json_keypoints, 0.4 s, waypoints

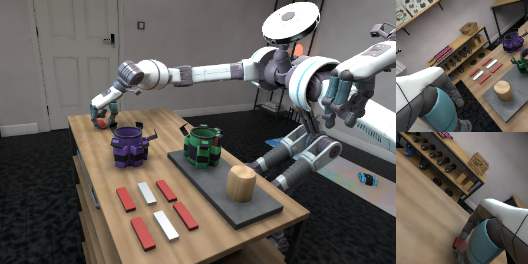R 981 -51 20, 3 -17 -98, 98 20 0, 8, tips 22 38 152, 23 79 153, 9 54 88. L 499 671 304, 0 0 -100, -100 0 0, 19, tips 22 -31 154, 22 -86 155, 8 -54 93. Camera 980 1054 463, -34 -86 -39, -94 33 10
{"right": {"points": [976.4, -30.7, 138.4, 966.8, -54.0, 20.3, 994.2, -48.3, 20.3], "thumb": [22.1, 38.4, 151.9], "index": [23.4, 79.4, 153.0], "middle": [8.9, 54.2, 88.1]}, "left": {"points": [498.7, 670.8, 423.8, 479.2, 670.7, 303.8, 518.0, 670.8, 303.8], "thumb": [21.6, -30.6, 153.5], "index": [22.4, -85.7, 155.0], "middle": [8.2, -54.0, 92.9]}}

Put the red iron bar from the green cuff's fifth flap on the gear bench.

{"right": {"points": [969.3, -30.5, 180.9, 951.1, -50.4, 61.8, 995.1, -42.6, 62.2], "thumb": [21.2, 25.4, 153.0], "index": [21.5, 90.0, 154.1], "middle": [8.9, 53.9, 93.4]}, "left": {"points": [498.5, 670.8, 423.8, 479.0, 670.6, 303.9, 518.0, 670.7, 303.8], "thumb": [21.7, -30.3, 153.6], "index": [22.2, -85.5, 155.0], "middle": [8.1, -54.1, 93.3]}}
